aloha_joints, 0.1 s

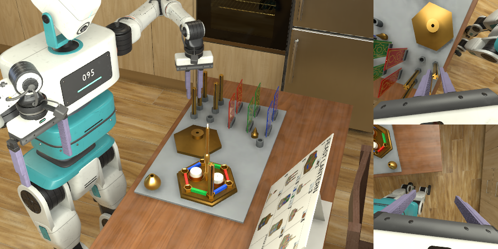R joints 119 71 -75 128 126 -115 66, 274 -291 1167, 0 0 -100, 0 -100 0, 128. L joints 87 104 -82 138 -85 93 -13, 252 398 993, 0 0 -100, -72 -69 0, 28. Torso joints 403. Base. Camera 1096 -835 1997, -46 65 -61, 82 57 -1
[1.524, 1.823, -1.426, 2.406, -1.489, 1.632, -0.222, 0.22, 2.070, 1.241, -1.318, 2.233, 2.192, -2.009, 1.156, 1.00, 0.403, 0.000, 0.000, 0.000]

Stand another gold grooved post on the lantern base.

[1.524, 1.824, -1.426, 2.407, -1.490, 1.631, -0.221, 0.00, 2.070, 1.241, -1.318, 2.233, 2.192, -2.009, 1.156, 1.00, 0.403, 0.000, 0.000, 0.000]
